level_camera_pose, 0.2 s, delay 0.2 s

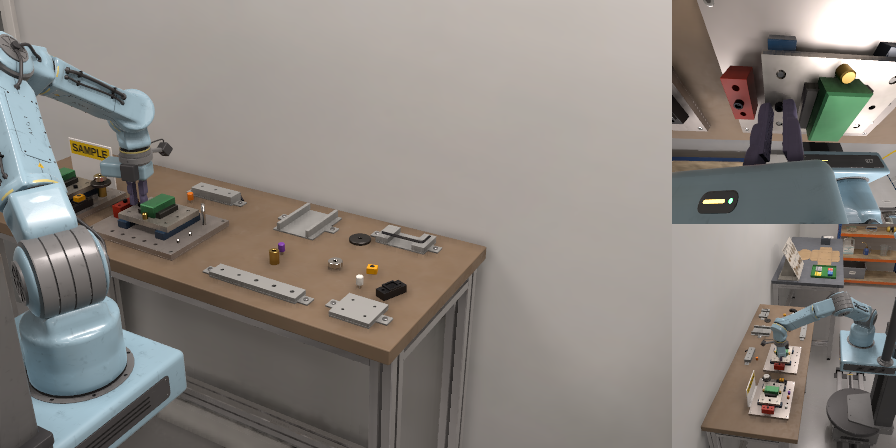R -418 685 1543, 0 100 0, 96 0 -26, 12. Base. Camera 743, 0 43 90, 100 0 0
R395671636500600500596500474012 B500500500

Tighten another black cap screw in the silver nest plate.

R395671637500600500593500536012
